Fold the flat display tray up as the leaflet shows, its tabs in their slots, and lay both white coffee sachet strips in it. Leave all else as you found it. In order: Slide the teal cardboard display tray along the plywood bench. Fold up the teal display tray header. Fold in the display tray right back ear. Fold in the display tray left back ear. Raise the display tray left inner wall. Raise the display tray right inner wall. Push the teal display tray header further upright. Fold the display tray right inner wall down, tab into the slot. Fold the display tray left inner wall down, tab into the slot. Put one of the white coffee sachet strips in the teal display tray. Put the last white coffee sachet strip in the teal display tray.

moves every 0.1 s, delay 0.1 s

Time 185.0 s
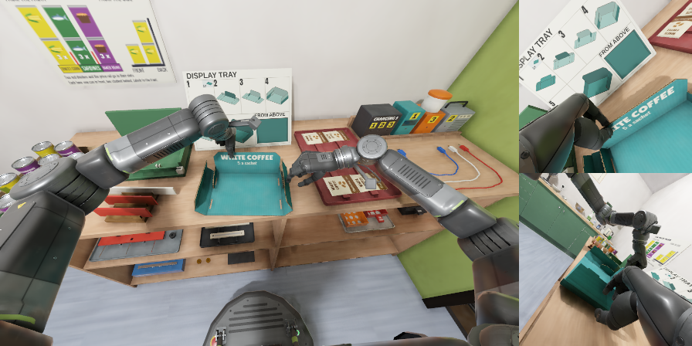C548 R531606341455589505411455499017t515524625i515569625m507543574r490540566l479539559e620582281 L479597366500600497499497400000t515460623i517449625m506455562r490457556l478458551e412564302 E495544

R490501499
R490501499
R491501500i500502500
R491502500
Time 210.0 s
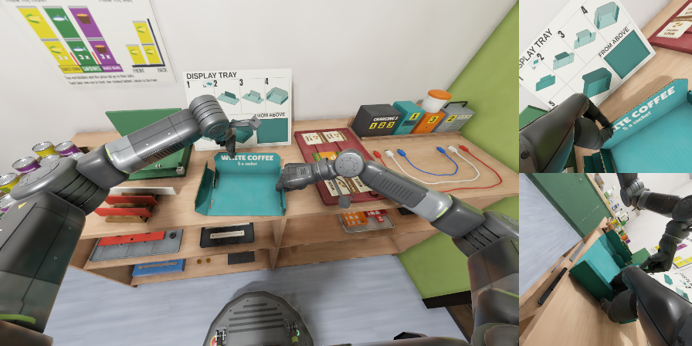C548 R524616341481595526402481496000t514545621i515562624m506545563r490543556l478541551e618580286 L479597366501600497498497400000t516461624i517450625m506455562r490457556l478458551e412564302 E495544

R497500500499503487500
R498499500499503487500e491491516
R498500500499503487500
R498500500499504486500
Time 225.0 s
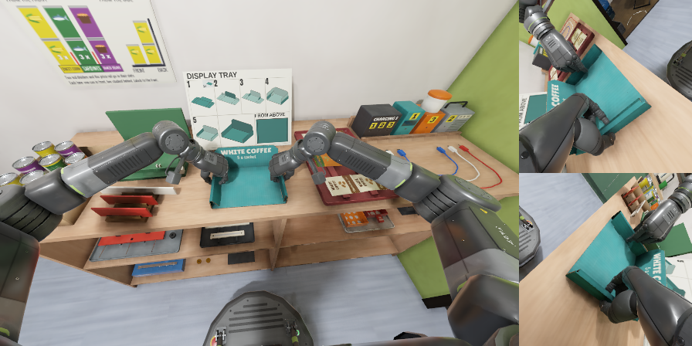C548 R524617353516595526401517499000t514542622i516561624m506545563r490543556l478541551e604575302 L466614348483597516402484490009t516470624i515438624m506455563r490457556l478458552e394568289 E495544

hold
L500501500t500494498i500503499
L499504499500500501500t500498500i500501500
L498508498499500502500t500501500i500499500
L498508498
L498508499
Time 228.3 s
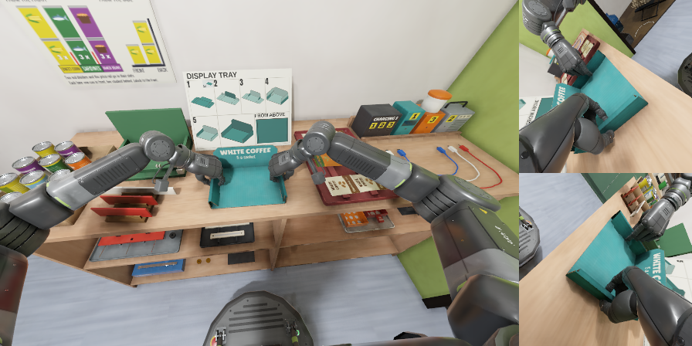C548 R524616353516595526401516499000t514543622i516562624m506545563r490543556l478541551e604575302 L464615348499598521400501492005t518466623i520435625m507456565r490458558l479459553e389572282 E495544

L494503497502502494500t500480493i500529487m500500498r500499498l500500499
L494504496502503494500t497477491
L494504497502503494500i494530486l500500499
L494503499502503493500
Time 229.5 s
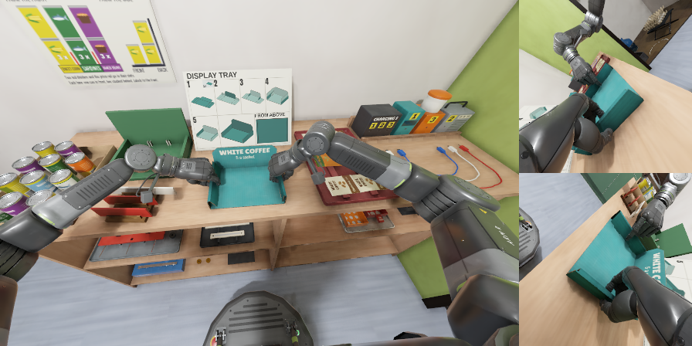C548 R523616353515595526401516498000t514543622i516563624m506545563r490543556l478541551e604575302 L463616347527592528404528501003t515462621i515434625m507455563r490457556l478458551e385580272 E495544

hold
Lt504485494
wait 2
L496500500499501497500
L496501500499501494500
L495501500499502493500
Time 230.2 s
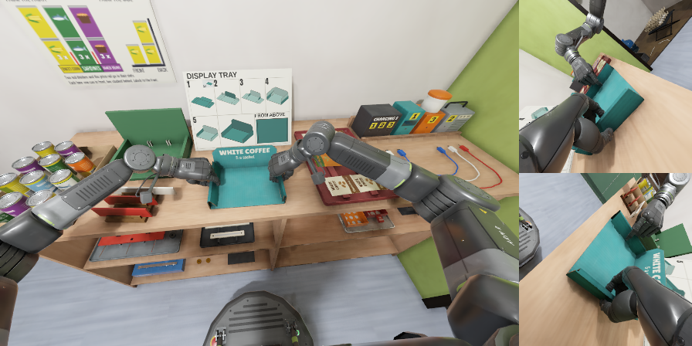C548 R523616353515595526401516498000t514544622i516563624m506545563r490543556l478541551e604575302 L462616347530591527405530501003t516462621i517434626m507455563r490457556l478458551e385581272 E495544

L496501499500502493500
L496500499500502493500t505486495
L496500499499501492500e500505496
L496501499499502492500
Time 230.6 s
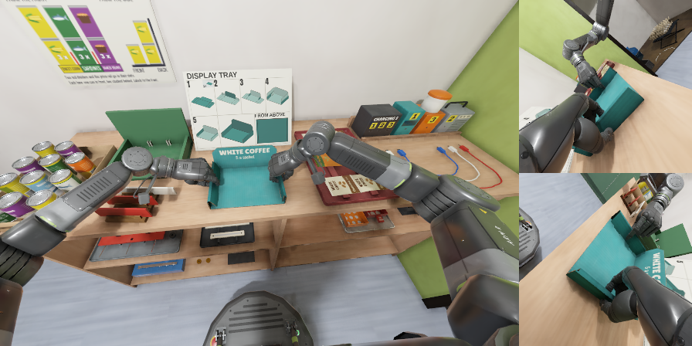C548 R523616353515595526401516498000t514543622i516563624m506545563r490543556l478541551e604575302 L462616347538588526408539503002t516461621i517434626m507455563r490457556l478458551e385584271 E495544

L497501500499502493500
hold
L498500499500500498500t504487496i504532485
L498500499
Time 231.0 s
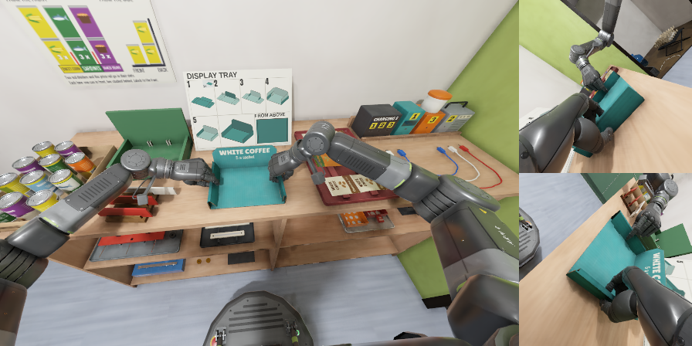C548 R523616353515595526401516498000t514543622i516563624m506545563r490543556l478541551e604575302 L462616348545586525411545505002t516461621i517434626m507455563r490457556l478458551e386585271 E495544

Rt502513494i502488497 Li505534483
hold
hold
L499500500499499505500t503493498i503518494
L501499500498497511500t501500500i501500500
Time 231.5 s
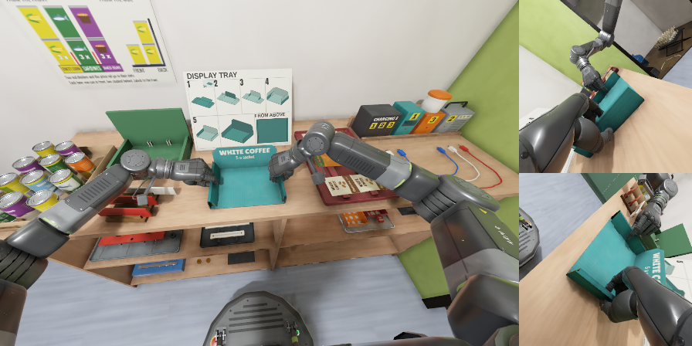C548 R523616353515595526401516499000t514543622i516563624m506545563r490543556l478541551e604575302 L462616348543587525410544504002t516462621i515434625m507455563r490457556l478458551e386584271 E495544

L502498500498496515500t500501500i501499500
L503499499498496515500t500501500
L505499499498497516500
L505499499498497516500
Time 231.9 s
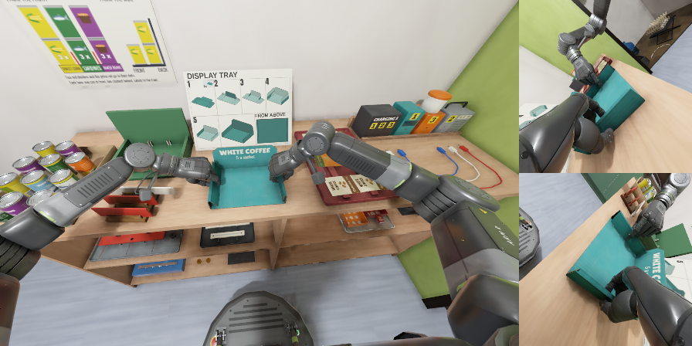C548 R524616353515595526401516499000t514543622i516563624m506545563r490543556l478541551e604575302 L463615347524594524403525499006t516463622i516430626m507455563r490457556l478458551e386578275 E495544

L506499499498497516500
L505499499498496516500e505483515
L506498499498496516500i501504500e507483516
L506498499498496516500t501498499e509484517
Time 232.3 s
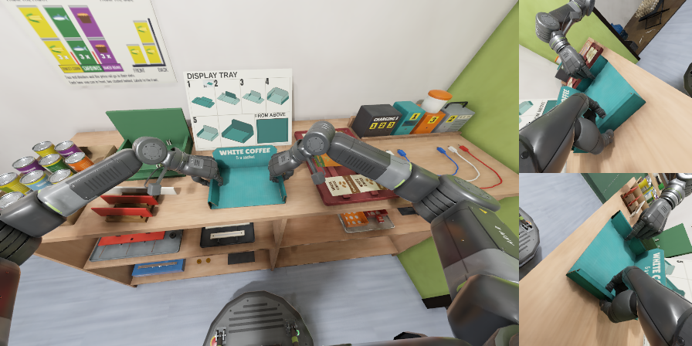C548 R524616353516595526401516499000t514543622i516563624m506545563r490543556l478541551e604575302 L464615347499598521400501493008t515465622i516431626m507455563r490457556l478458551e388572280 E495544

L507498499498497516500t501497499
L507499500498497516500t501495498i500503499
L506499500499497516500i500503499
L505499500499497516500t501493498
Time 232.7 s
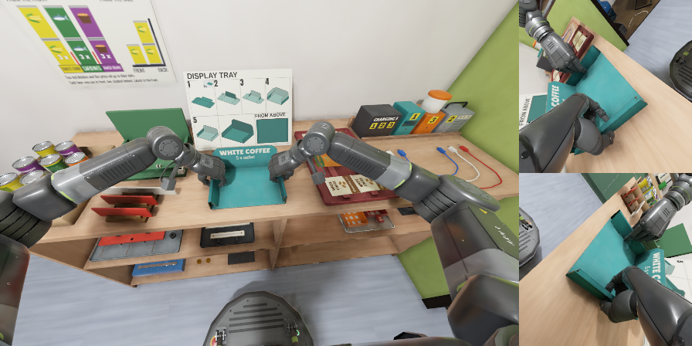C548 R524617353516595526401516499000t514543622i516562624m506545563r490543556l478541551e604575302 L465615347481596519402482489009t516468623i516433625m507455563r490457556l478458551e393567287 E495544

L505499499499497516500t501491498
L505499499498496515500t499500500i499503499m499502511r500502509l501502508
L503499500499497510500t500496499i500506498m499502509r500502507l501502506
L502499500500499505500t500493499i500507499m500501503r500501502l500501502
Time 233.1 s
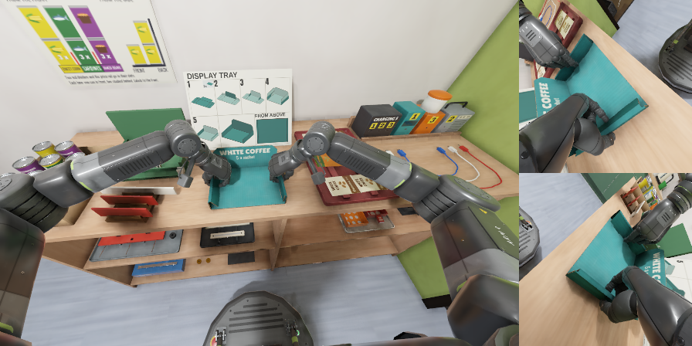C548 R524617353515595526401516499000t514543622i516563624m506545563r490543556l478541551e604575302 L466615347463591516407465485011t515471624i516434625m506457570r490459563l479460557e399564293 E495544

Lt501490498l500500498
Lt501487496i501509498
L500499499t501490497i501507498m500500497r500499497l501499498
Lt500493498i500504499m500500497l501499498
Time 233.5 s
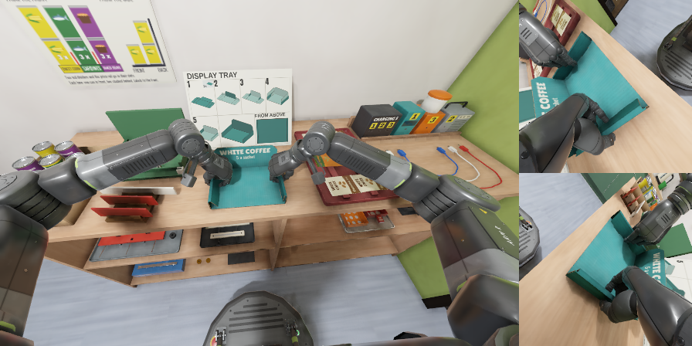C548 R524617353516595526401516499000t514543622i516562624m506545563r490543556l478541551e604575302 L466615347462591517408464486010t516471624i516434625m507456567r490459559l479460554e399564294 E495544

Lt500495499i500502500
L500500498m500499499l500499499
hold
Lt500496499m500499501
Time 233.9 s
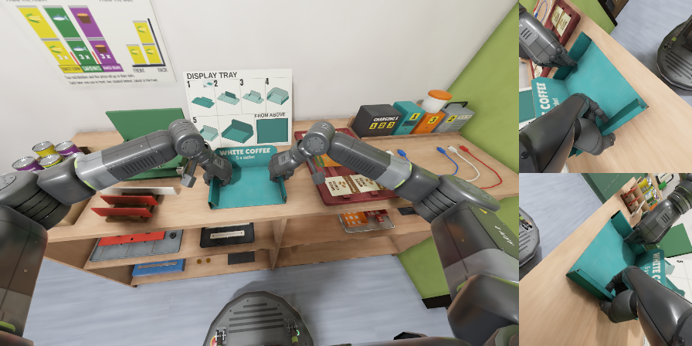C548 R524617353515595526401516499000t514543622i516562624m506545563r490543556l478541551e604575302 L466615347462591517408464485012t515471624i515434625m507456565r490458558l479459553e399564293 E495544

Li500501500m500500502r500500501l500501501
Lt500497499r500500502
Lt500498499m500501503l500501502
Lt501489497i501507498r500501502
Lt502479493i503517495m500500501r500500501
Lt504469487i505528489m500499498r500500499l501499499
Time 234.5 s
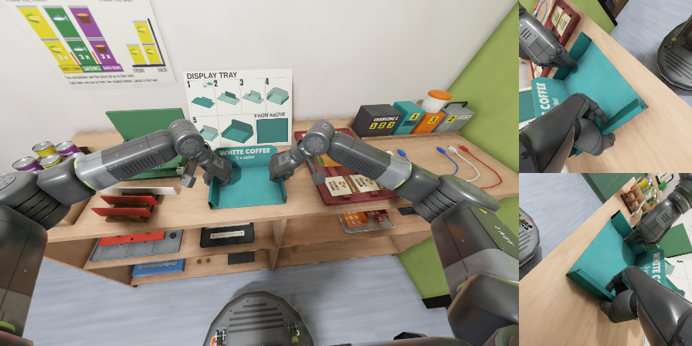C548 R524617353515595526401516499000t514543622i516562624m506545563r490543556l478541551e604575302 L466615347462591517408464485010t515471624i515434625m507457568r490459560l478460555e399564293 E495544

Lt504469487m500500497r500499497l501499498
L501500499m500500497
Lt502470487m500500497r500499497l500500498
Lm500499498l500499498
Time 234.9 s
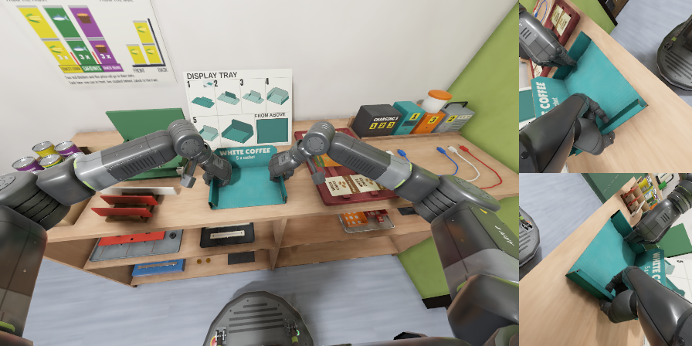C548 R524617353516595526401517499000t514542622i516562624m506545563r490543556l478541551e604575302 L465615347462591517408464485004t516466623i517438624m507456564r490458558l479459553e398564293 E495544

hold
hold
Rt501516493i501491498 Lt503473488i502518492m500499499r499499499
hold
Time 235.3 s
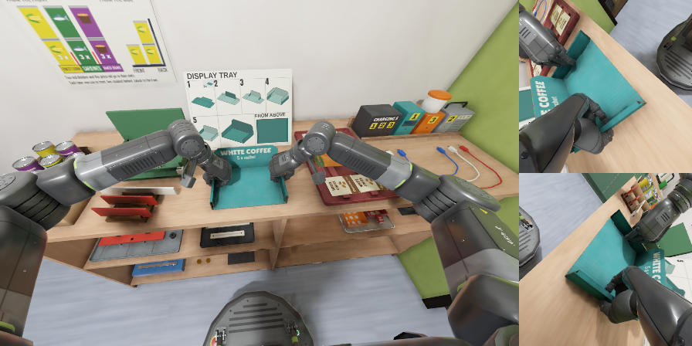C548 R524617353516595526401517499000t514542622i516561624m506545563r490543556l478541551e604575302 L465615347462591516408464485000t516463622i518443623m507455563r490457556l478458551e399564293 E495544

L502499500500501498500
L501499500500501494500
L500499500501502492500
L500499499502502491500
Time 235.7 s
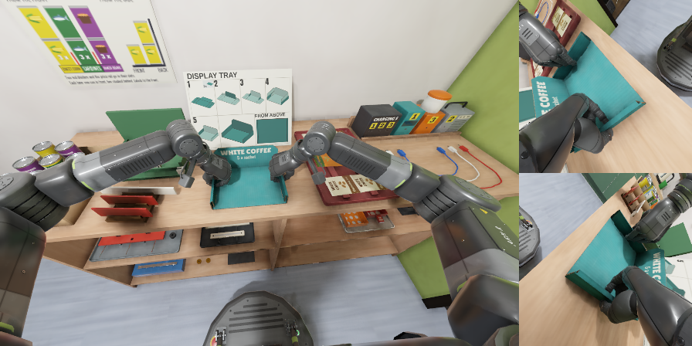C548 R524617353516595526401517499000t513542622i516561624m506545563r490543556l478541551e604575302 L465615347467593517406469486000t515462622i516443623m507455562r490457556l478458551e396565292 E495544

L500499499502502491500
L500499499501502491500
L500499500501503491500
L500499500501503491500i504521491
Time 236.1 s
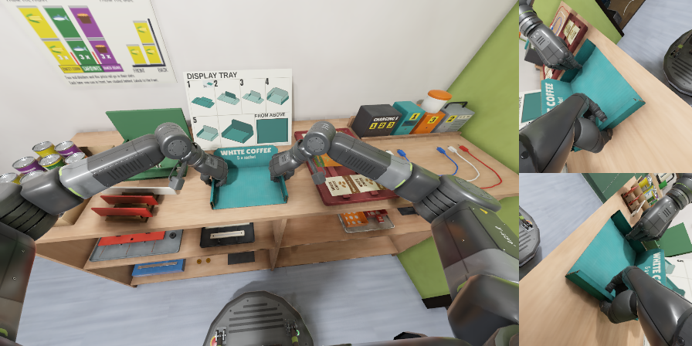C548 R524617353516595526401517499000t513542622i516561624m506545563r490543556l478541551e604575302 L465615347477595519403479488000t515461622i516442624m507455562r490457556l478458551e393567288 E495544

L500499499502502491500
L500499500502502491500
L499499500502502491500
L499499500501502491500
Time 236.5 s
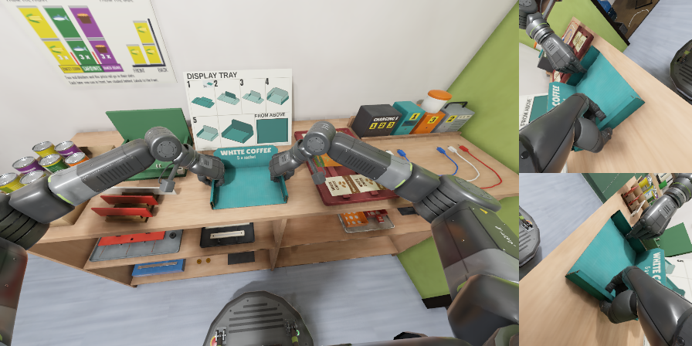C548 R524617353516595526401517499000t513542622i516561624m506545563r490543556l478541551e604575302 L464615346489597521401491491000t515460621i516441624m507455562r490457556l478458551e389570283 E495544

L499499500501502491500
L499498500502502491500t504478489i504523489
L500499500502502491500
L499499500502502491500e494504491
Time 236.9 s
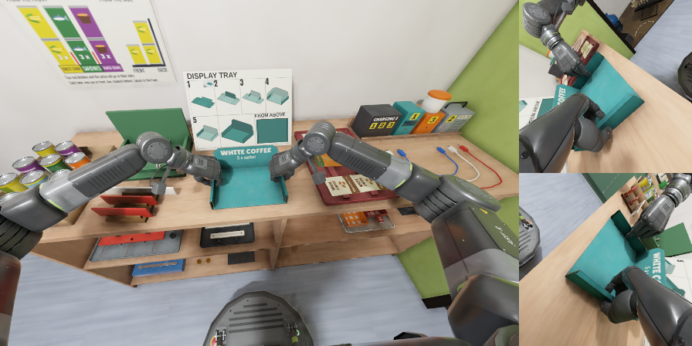C548 R524617353516595526401517499000t513542622i516561624m506545563r490543556l478541551e604575302 L464615347502597524400504493000t516458621i519440625m507455562r490457556l478458551e387572279 E495544

L500499499501502493500
Lt502480490i500524488
hold
hold
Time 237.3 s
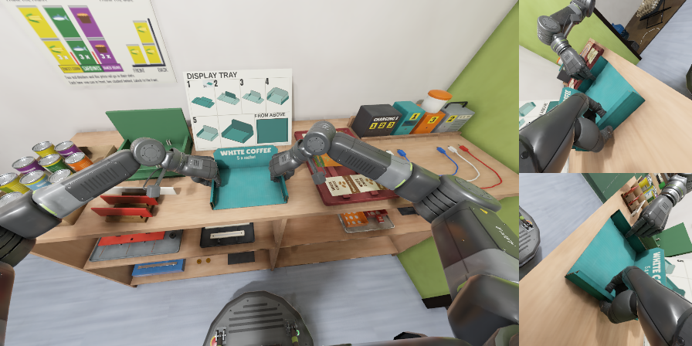C548 R524617353516595526401517499000t513542622i516561624m506545563r490543556l478541551e604575302 L464615347509597524401510495000t517458621i519440625m507455562r490457556l478458551e386573278 E495544

hold
L501499500500499504500t502482492i501522490
L502499500499498508500t502485493i501519491
L503500499499498511500t501487495i498518492
L503501499499498511500t499488496i495516493
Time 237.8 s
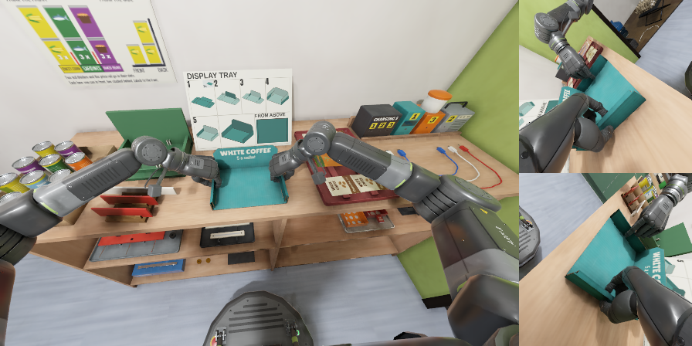C548 R524617353516595526401517499000t513542622i516561624m506545563r490543556l478541551e604575302 L464614347502597524400504493000t519459621i521440625m507455562r490457556l478458551e387571280 E495544

L503501500499497512500t501489496i500515494
L502502501499497512500i502513495
L502502501499497512500t504489495i502512495
L501503501500497511500t504489496
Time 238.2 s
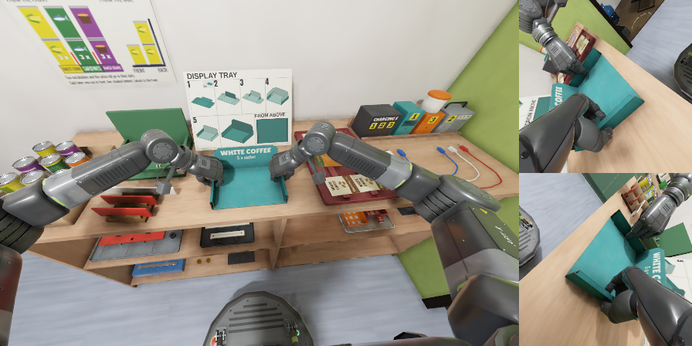C548 R524617353516595526401517499000t513542622i516561624m506545563r490543556l478541551e604575302 L464615347485596522401487490000t516460622i516441624m507455562r490457556l478458551e390568285 E495544

L501503501500497511500t503489496i502511496
Rt503516493 L501503500499497511500
Li502510497
L499503501t503486495i502511496
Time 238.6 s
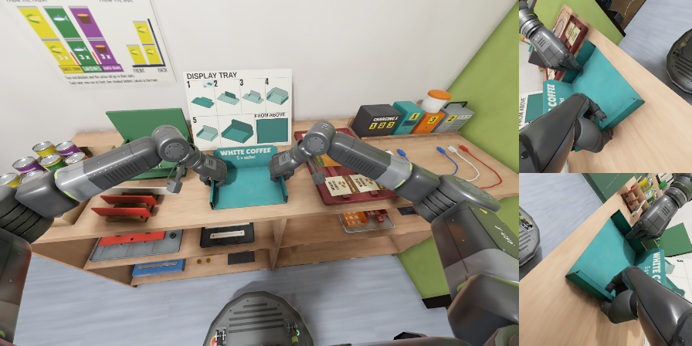C548 R524617353516595526401517499000t513542622i516561624m506545563r490543556l478541551e604575302 L464615347472594521404475486000t516462622i516441624m507455562r490457556l478458551e393566289 E495544

L499503500500500501500
hold
hold
L499504500500499503500
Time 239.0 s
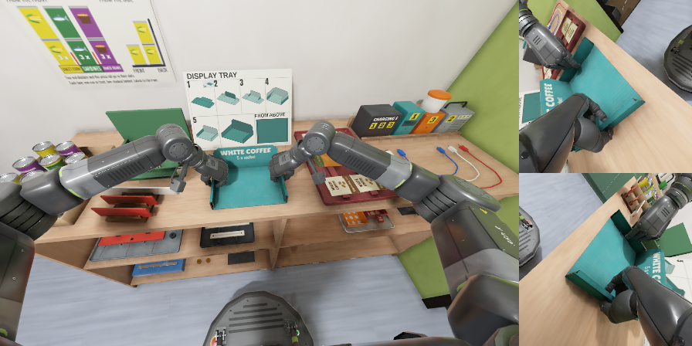C548 R524617353516595526401517499000t514542622i516561624m506545563r490543556l478541551e604575302 L464615347472594521404474486000t516462622i517441624m507455562r490457556l478458551e393566289 E495544

L499505500499498506500
L499506500499498507500
L498506500499498508500i501510497
L498507500499498508500
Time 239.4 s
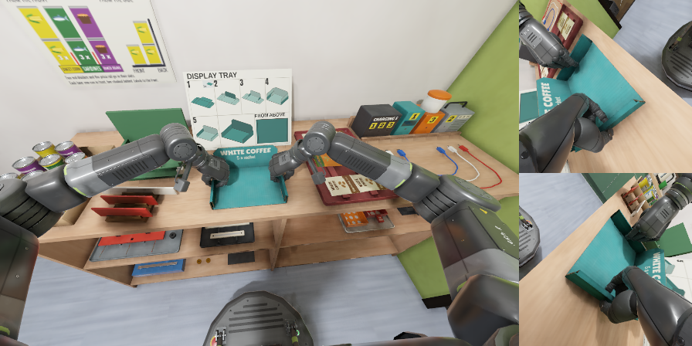C548 R524617353516595526401517499000t514542622i516561624m506545563r490543556l478541551e604575302 L465615347466592520406468485000t516462622i517442623m507455562r490457556l478458551e396565291 E495544

L498507500499498507500
L497507500499499505500
hold
hold
